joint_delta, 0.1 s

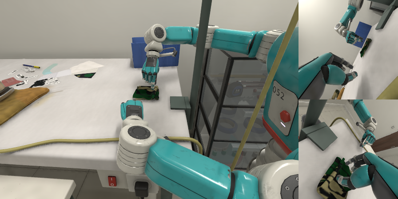R joints 104 42 -88 74 118 -73 -54, 431 -121 821, 1 -4 -100, 13 99 -4, 17, tips 10 12 82, 10 50 83, 4 29 49, -7 27 44, -14 26 39. L joints 72 31 -54 64 134 -54 -89, 475 36 811, 31 -64 -70, 0 74 -67, 3, tips 10 -22 82, 10 -40 83, 4 -29 49, -6 -27 44, -14 -26 39. Torso joints 184. Camera 398 357 1058, 9 -85 -52, -100 -9 -3

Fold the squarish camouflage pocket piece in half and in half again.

R490474517448520434395499t500500500i500500500m500500499r500500500l500499500 L500500500500500500500501t500500500i500500500m500500500l501500500
